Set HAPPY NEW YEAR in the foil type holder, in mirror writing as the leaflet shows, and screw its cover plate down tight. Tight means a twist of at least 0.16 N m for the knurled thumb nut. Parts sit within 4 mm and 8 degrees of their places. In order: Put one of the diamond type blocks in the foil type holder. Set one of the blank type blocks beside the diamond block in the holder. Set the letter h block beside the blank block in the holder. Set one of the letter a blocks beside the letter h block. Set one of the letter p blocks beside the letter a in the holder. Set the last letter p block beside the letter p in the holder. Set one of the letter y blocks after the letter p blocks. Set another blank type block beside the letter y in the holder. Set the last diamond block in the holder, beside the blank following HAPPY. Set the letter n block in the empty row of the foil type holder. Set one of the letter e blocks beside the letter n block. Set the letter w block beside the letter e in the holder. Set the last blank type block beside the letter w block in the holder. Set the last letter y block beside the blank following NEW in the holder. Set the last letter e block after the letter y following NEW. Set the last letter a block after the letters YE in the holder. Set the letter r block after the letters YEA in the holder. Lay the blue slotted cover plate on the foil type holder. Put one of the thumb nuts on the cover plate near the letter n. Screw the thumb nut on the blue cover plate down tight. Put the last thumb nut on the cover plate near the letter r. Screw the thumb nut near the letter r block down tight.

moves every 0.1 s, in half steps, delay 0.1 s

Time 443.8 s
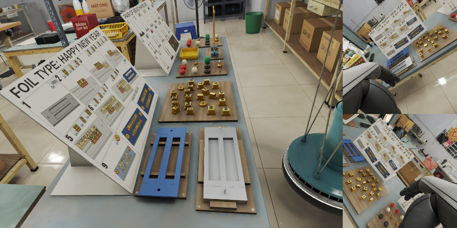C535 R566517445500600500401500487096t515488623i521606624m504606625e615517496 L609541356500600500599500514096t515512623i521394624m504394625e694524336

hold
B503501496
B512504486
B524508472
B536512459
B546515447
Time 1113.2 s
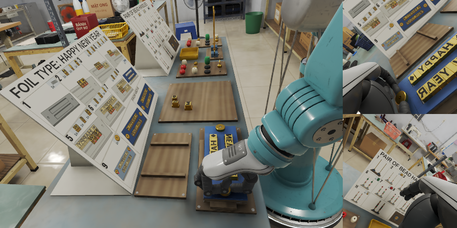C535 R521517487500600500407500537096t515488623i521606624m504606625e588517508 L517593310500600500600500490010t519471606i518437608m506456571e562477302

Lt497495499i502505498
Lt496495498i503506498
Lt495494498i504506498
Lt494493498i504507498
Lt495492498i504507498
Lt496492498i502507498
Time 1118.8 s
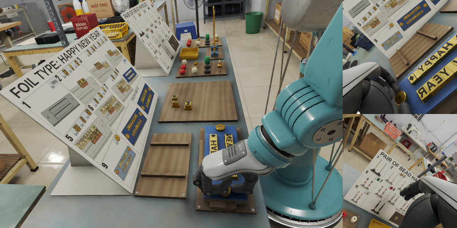C535 R521517487500600500407500537096t515488623i521606624m504606625e588517508 L517593310500600500600500490013t519473606i518434608m506456571e562477302

Lt499494499i501507499
Lt498495499
Lt497495499i502505498
Lt496495498i503505497
Lt495494498i504506497
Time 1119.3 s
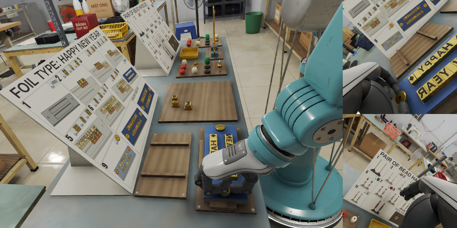C535 R521517487500600500407500537096t515488623i521606624m504606625e588517508 L517593310500600500600500490010t517471606i519437608m506456571e562477302

Lt495493498i505507498
Lt495493499i504507498
Lt496492499i503508498
hold
Lt497498499i502502499
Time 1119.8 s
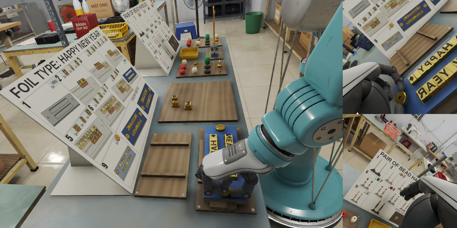C535 R521517487500600500407500537096t515488623i521606624m504606625e588517508 L517593310500600500600500490005t508468607i528440608m506456571e562477302

Lt496501499i502499499
Lt496503500i502497500
Lt500503500i500496500
Lt507504500i495495500
Lt512504500i489495500
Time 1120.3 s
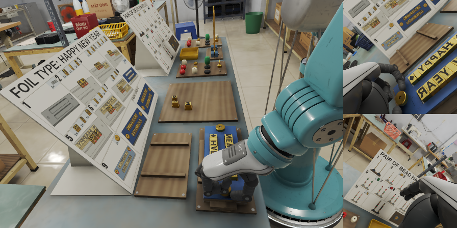C535 R521517487500600500407500537096t515488623i521606624m504606625e588517508 L517593310500600500600500490010t507471606i529435608m506456571e562477302

Lt513503500i488497500
Lt509500500i493500500
Lt504497499i498504499
Lt501494499i501507499
Lt500493499i501508499
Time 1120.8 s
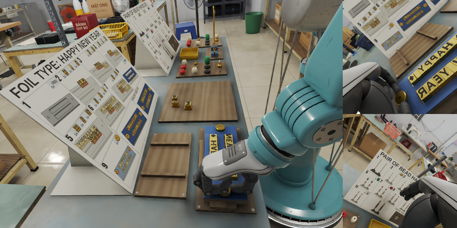C535 R521517487500600500407500537096t515488623i521606624m504606625e588517508 L517593310500600500600500490012t520472606i518435608m506456571e562477302

Lt498495499i500506499
Li501505498
Lt496495498i502505497
Lt496494498i504506497
Lt495494498i505506497
Lt495493498i505507498
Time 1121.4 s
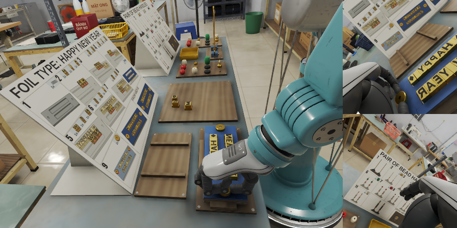C535 R521517487500600500407500537096t515488623i521606624m504606625e588517508 L517593310500600500600500490009t515470606i521437608m506456571e562477302

Lt495492499i503508498
Li501507498
Li500507498
Lt497500499i503500499
Lt496502499i503497499
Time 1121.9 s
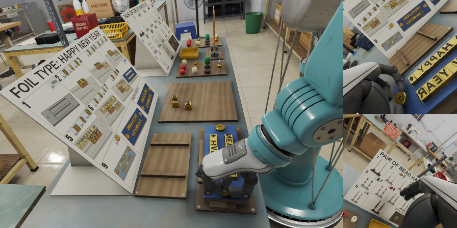C535 R521517487500600500407500537096t515488623i521606624m504606625e588517508 L517593310500600500600500490005t508468607i529440608m506456571e562477302

Lt497503499
Lt503504500i497495500
Lt510504500i491495500
Lt514503500i487496500
hold
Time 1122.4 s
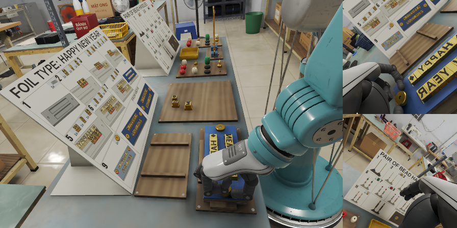C535 R521517487500600500407500537096t515488623i521606624m504606625e588517508 L517593310500600500600500490013t512472606i525433608m506456571e562477302

Lt506499500i496503500
Lt502496499i500506499
Lt500493499i501508499
Lt499494499
Lt498495499
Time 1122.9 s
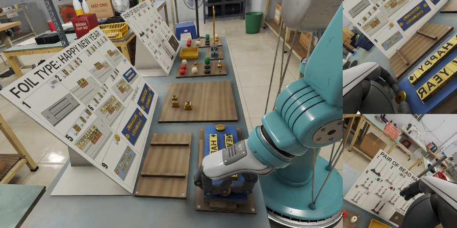C535 R521517487500600500407500537096t515488623i521606624m504606625e588517508 L517593310500600500600500490010t520471606i518436608m506456571e562477302

Lt497495499i502505498
Lt496495499i503506498
Lt495494498i504506498
Lt494493498i504507498
Lt495493498i504507498
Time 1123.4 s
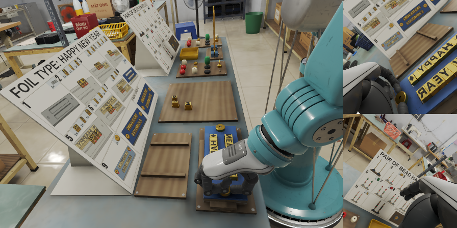C535 R521517487500600500407500537096t515488623i521606624m504606625e588517508 L517593310500600500600500490009t514470607i522437608m506456571e562477302

Lt496492498i503508497
hold
Lt497498500i502501500
Lt496502500i502498500
Li502497500
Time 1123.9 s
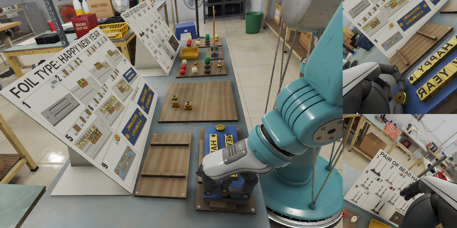C535 R521517487500600500407500537096t515488623i521606624m504606625e588517508 L517593310500600500600500490005t507467606i529440608m506456571e562477302

Lt501503500i499496500
Lt507504500i493495500
Lt512504500i488495500
Lt513503500i489497500
Lt508500499i494501499
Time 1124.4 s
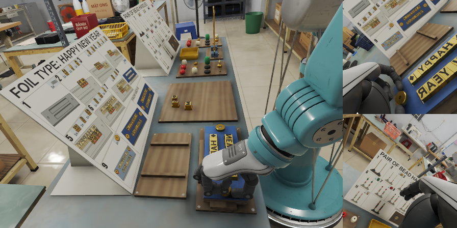C535 R521517487500600500407500537096t515488623i521606624m504606625e588517508 L517593310500600500600500490013t512472606i523433608m506456571e562477302

Lt503497499i498505499
Lt501494499i501508499
Lt499494499i501507499
Lt498495499
Lt497495499i501505498
